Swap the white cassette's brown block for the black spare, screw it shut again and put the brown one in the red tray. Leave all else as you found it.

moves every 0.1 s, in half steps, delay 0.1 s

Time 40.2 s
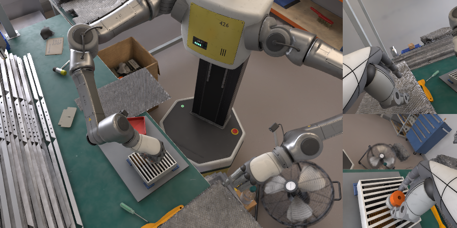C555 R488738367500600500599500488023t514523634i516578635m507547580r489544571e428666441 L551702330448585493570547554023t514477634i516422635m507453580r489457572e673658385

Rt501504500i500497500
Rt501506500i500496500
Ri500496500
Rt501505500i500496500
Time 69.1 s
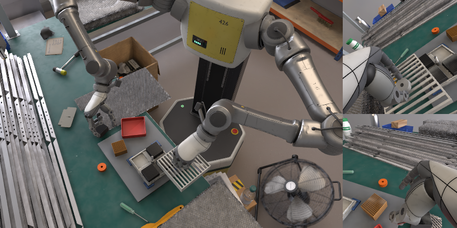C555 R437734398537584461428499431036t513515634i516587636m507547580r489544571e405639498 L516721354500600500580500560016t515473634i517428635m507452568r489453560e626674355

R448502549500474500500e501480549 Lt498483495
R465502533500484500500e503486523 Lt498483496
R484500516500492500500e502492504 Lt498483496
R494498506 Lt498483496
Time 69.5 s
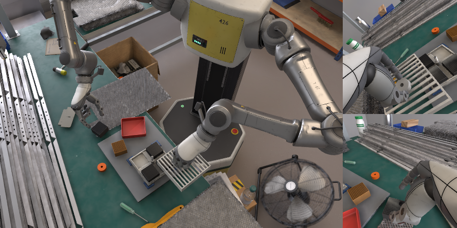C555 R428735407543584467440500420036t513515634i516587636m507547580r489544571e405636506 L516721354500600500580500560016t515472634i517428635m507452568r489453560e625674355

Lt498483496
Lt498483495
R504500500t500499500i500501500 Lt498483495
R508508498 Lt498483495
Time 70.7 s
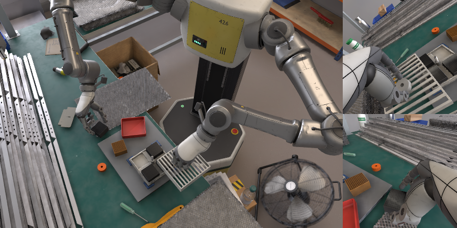C555 R431747405543584468441500419037t513514634i516588636m507547580r489544571e403650505 L516721354500600500580500560017t515473634i517429635m507452568r489453560e625673355

R502502501 Lt498482495
Lt498482495
Lt498482495
Ri500498500 Lt498482495
Rt500503500i500495500 Lt498482495
Lt498482495
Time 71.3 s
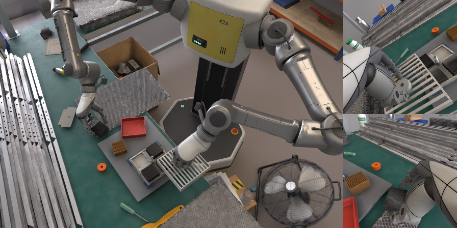C555 R431747405544584467441500419037t513514634i516586636m507547580r489544571e403651505 L516721354500600500580500560016t515473634i517429635m507452568r489453560e625673355

Ri500495500 Lt498482496
Rt500502500i500494500 Lt498482496
Rt500502500i500494500 Lt498482495
Rt500499500i500498500 Lt498482495
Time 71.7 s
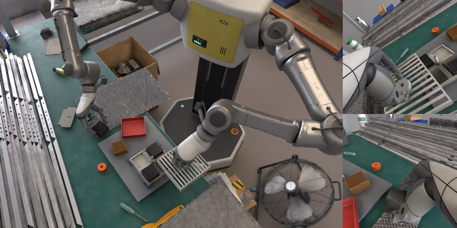C555 R431747405544584467441500419031t513516634i516581636m507547580r489544571e403651505 L516721354500600500580500560017t515473634i517429635m507452568r489453560e625673355

Rt500504499i501495499 Lt498482495
Rt500510499i501490498m500500497r500500497 Lt498482495
Rt501514498i501487497 Lt498482495
R502496501t501513498m500500496r500500497 Lt498482495
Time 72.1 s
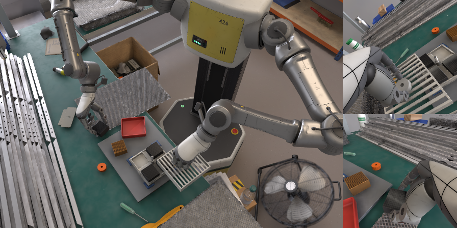C555 R431747405544584467441500419030t513516634i517579635m507547579r489544570e403651505 L516721354500600500580500560016t515473634i517429635m507452568r489453560e625673355

R502484501t501515498i501487497m500500497r500500497 Lt498482495
R503468502500502500500t501514498m500500497r500500497 Lt498482495
R507444500500506500500t501514498m500500497r500500497 Lt499482495
R516428493500510500500t501514498i502487498m500500497r500501497 Lt499482495
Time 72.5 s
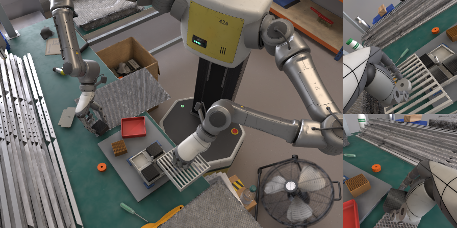C555 R431743405544584467440500420029t513517634i516578635m507547574r489544565e403646506 L516721354500600500580500560016t515473634i517429635m507452568r489453560e625673355

R540444472502512501500t501514498m500500497r500501497e504480474 Lt499482495
R566472451502512501500t501514498m500500497e499510442 Lt499483495
R581492436500512500500t501514498m500500497r500501498e499532418 Lt499483495
R585500434500512500500t501514498m500501498e504540407 Lt499482495
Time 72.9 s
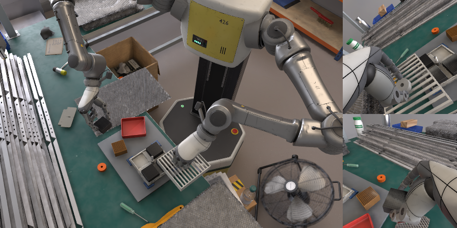C555 R441733397540584464433500426029t513517634i517578636m507547570r489545562e403647497 L516721354500600500580500561016t515473634i517429635m507452568r489453560e625674355

R586500437500512500500t501514498m500501498r500501499e512536396 Lt499482496
R585500439500512500500t501514498m500501499r500501499 Lt499482496
R585500439497512501500t501514498 Lt499482496
R583502437497512501500t501514498 Lt499482495
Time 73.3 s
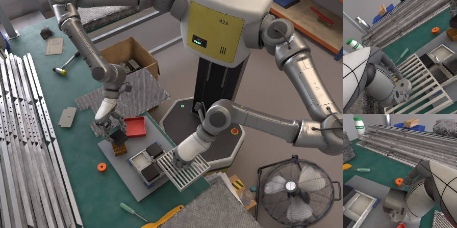C555 R456734385538584461427501431029t513518634i517578636m507548568r489546560e406652481 L516721354500600500580500560017t515473634i517429635m507452568r489453560e625673355

R578504442500512500500t501514498e541534399 Lt499482495
R570506448500510500500t501514498e543526407 Lt499482495
R552508463499508502500t501514498 Lt499482495
R534508478499506502500t501514498 Lt499482495
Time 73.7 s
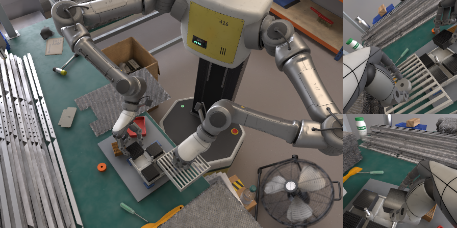C555 R472735372535584458422501437029t513518634i517578636m507548568r489546560e414659461 L516721354500600500580500560016t515473634i517429635m507452568r489453560e625674355

R516508493t501514498 Lt499482495
Rt501514498 Lt499482495
Rt501514498 Lt499482495
Rt501514498 Lt499482495
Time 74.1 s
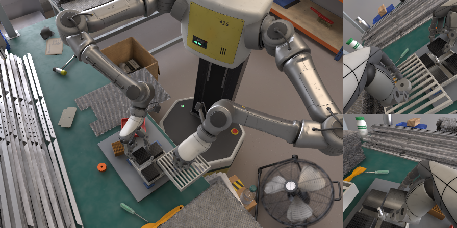C555 R476737369533584457420500440029t513518634i517578636m507548568r489546560e417662455 L516721354500600500580500560016t515473634i517429635m507452568r489453560e625674355

Rt501514498 Lt499483495
Rt501514498 Lt499483495
Rt501514498 Lt499482495
R499496502t501514498 Lt499482496
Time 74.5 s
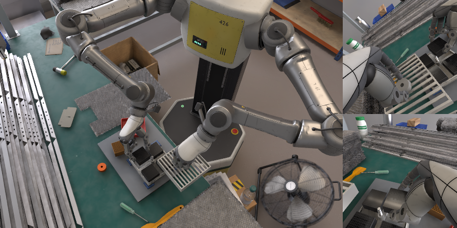C555 R476737369533584457420500439029t513518634i517578636m507548568r489546560e417662455 L516721354500600500580500560016t515473634i517429635m507452568r489453560e626674355

Rt501514498 Lt499482496
Rt501514498 Lt499482496
Rt501514498 Lt499482495
Rt501514498 Lt500482495
R499502502t501514498 Lt500482495
R498508503500502500500t501514498 Lt500482495
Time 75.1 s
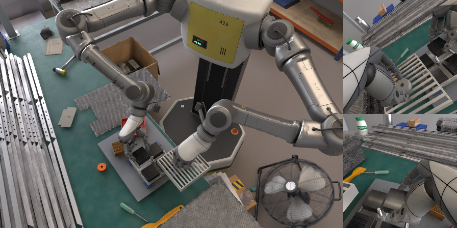C555 R476737369533584457420500439029t513518634i517578636m507548568r489546560e417662455 L516721354500600500580500560016t515473634i517429635m507452568r489453560e625674355

R498514503 Lt500482495
R499518502 Lt500482495
R501520503 Lt500483495
R501520503 Lt500483495
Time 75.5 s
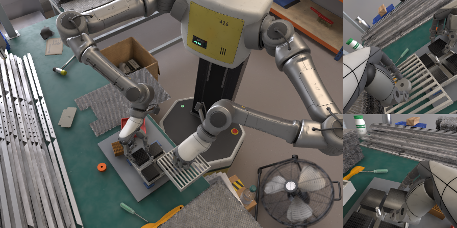C555 R476740369532584457420500440029t513518634i517578636m507548568r489546560e417665455 L516721354500600500580500560016t515473634i517429635m507452568r489453560e625674355

R501514503 Lt500482496
R501510503 Lt500482496
R498506503 Lt500482496
R494504503 Lt500482495
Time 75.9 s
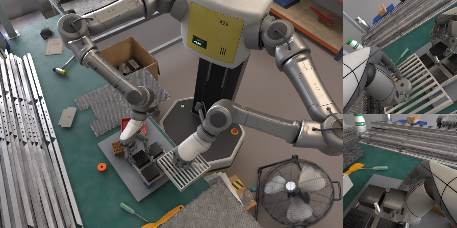C555 R476744369533584457420500440029t513518634i517578636m507548568r489546560e417667455 L516721354500600500580500560016t515473634i517429635m507452568r489453560e625674355

R492502502 Lt500482495
R496504502 Lt500482495
R501506503 Lt500482495
R501506503 Lt500482495
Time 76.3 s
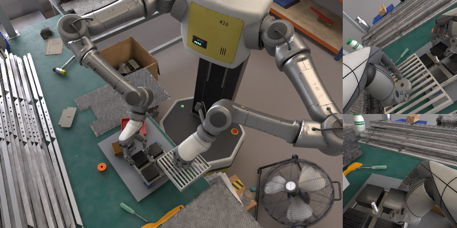C555 R475745369533584457420500440029t513518634i517578636m507548568r489546560e417667455 L516721354500600500580500560016t515473634i517429635m507452568r489453560e626674355

R501506503 Lt500482495
Lt500483495
Lt500483495
Lt500482496
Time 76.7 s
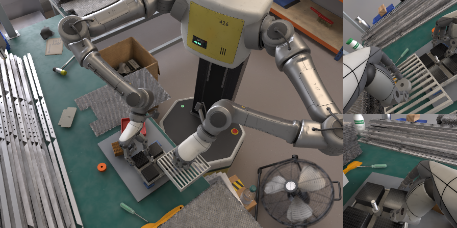C555 R475746369532584457420500440029t513518634i517579636m507548568r489546560e417668455 L516721354500600500580500560016t515473634i517429635m507452568r489453560e625674355

Lt500482496
Rt501507500i501493499 Lt500482496
Rt500500501i500499500 Lt500482495
Rt500499500i500501500 Lt500482495
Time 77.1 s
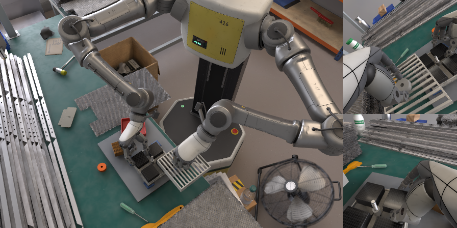C555 R475746369532584457420500440031t513516634i517579636m507548568r489546560e417668455 L516721354500600500580500560016t515473634i517429635m507452568r489453560e625674355

Lt500482495
Rt500499499i500501500 Lt500482495
Ri500501500 Lt500482495
Rt500498500i500502500 Lt500482495
Rt499497500 Lt500482495
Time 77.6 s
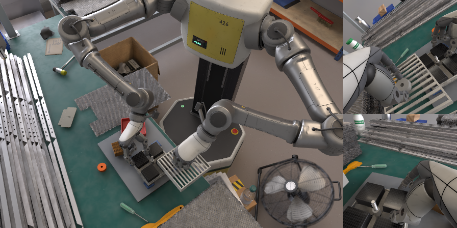C555 R475746369532584457420500440032t513516634i517582636m507548568r489546560e417668455 L516721354500600500580500560016t515473634i517429635m507452568r489453560e625674355

R501492503 Lt500482495
R501478503 Lt501482495
R501464503501498503500t499497500 Lt501482495
R500454500505496508500t500499500i500501500m500499503r500499502 Lt501483496
R486456496513490513500t500502500i500502499m500499506r500499506 L495498504t501483496
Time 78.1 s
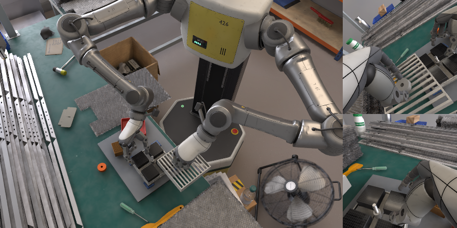C555 R475741369532585458420499439036t512513634i517583636m507548568r489546560e417663455 L516721354500600500580500560016t515472634i517429635m507452568r489453560e626674355

R464464490519484518500t501504501i500501500m500500506r500499506 L486498508t501482495
R439476485522480522500t501504500m500500507r500499506 L473500514t501482495
R424490483523480525500m500500506r500499505 L457500521498500499500t501482495
R418498482523480525500t500501500m500499505r500499504e506456497 L443500527t501482496
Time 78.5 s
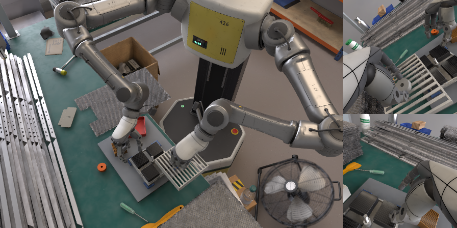C555 R465735367523594473428497430032t513517634i517584636m507547576r489544568e417651455 L513722356500600500580500561016t515472634i517429635m507452568r489453560e619676353

R418504482522480522500 L431500534498502499500t501483496
R421514481522480522500m500500501 L428502536t501483495
R429526484521480524500 L425502537t501482495
R444528488518484520500 L435506531499502502500t501482495
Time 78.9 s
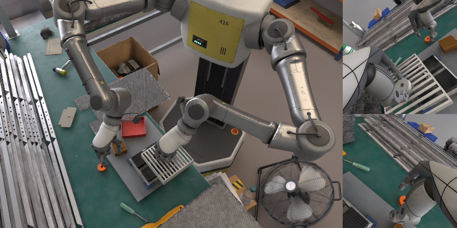C555 R448738363509599492440499420032t513517634i517584636m507547580r489544571e419646453 L498722362501600500580499560016t515473634i517429635m507452568r489453560e601679352

R463520492512488514500 L448512525t501482496e442512503
R479510497507494509500 L468522518t501482496
R493504500r500500501 L485530510t501482496
L497532505t501482495
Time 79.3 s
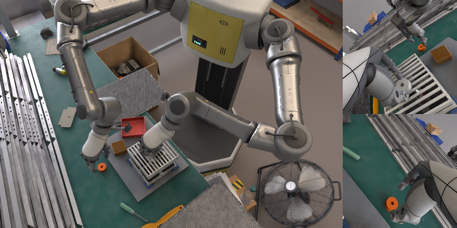C555 R440742362501600500446501416032t513517634i517584636m507547580r489544571e420647451 L488726367500600500581500559016t515473634i517429635m507452568r489453560e593683353

L502528501t501482495
L502516501t501482495
Lt501482495
L501500503t501482495i501517495
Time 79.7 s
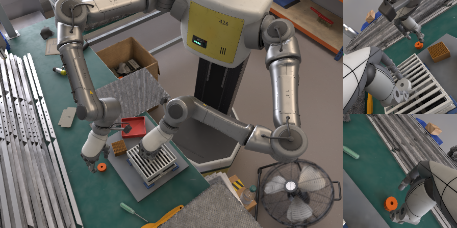C555 R440742362500600500446500416032t513517634i517584636m507547580r489544572e420647451 L487732367500600500581500559016t515472634i517429635m507452568r489453560e593686354

Lt501482495
Lt501483495
Lt501483495i503517495
Lt501483496
